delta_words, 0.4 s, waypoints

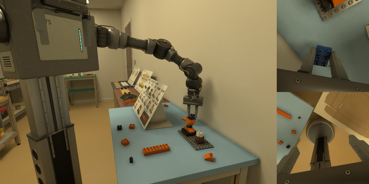R -182 -48 411, 0 100 0, -54 0 -84, 110. L 329 370 877, 0 100 0, -87 0 49, 31. Camera 439, -1 23 97, 100 3 0

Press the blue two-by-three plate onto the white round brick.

R right 0 L left 5 up 69 near 70 ccw 16 close 11
